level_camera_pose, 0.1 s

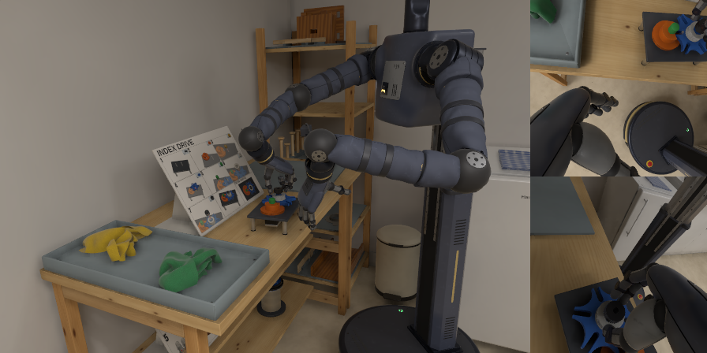R 23 417 1209, -9 98 20, 92 0 39, 35, tips 15 21 124, 24 72 125, 6 72 125, -10 41 66, -22 40 59. L 144 376 942, 60 64 47, 77 -63 -13, 96, tips 15 12 123, 21 -106 124, 4 -106 125, -13 -107 122, -28 -104 102. Base. Camera 1375, -1 30 96, 100 5 0
R506604552491598520592500539035t500500500i500500500m500500500r500500500l500500500 L536594486560564547577437487096t500500500i500500500m500500500r500500500l500500500 B500500500

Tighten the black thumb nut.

R506604552483597515565500576035l501500501
